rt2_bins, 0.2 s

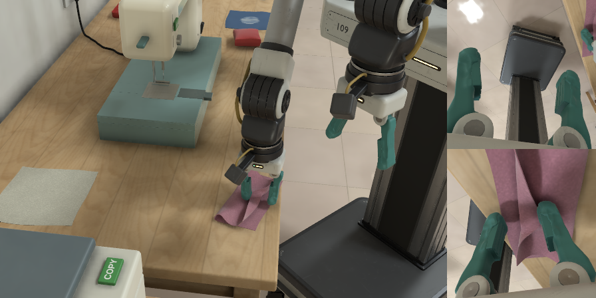R 492 26 23, -2 2 -100, 57 -82 -3, 30. L 487 199 226, 0 0 -100, 0 -100 0, 72. Camera 979 518 609, -51 -63 -58, -79 62 3

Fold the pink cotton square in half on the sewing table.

0 123 133 132 128 128 128 149 128 128 128 128 128 128 0
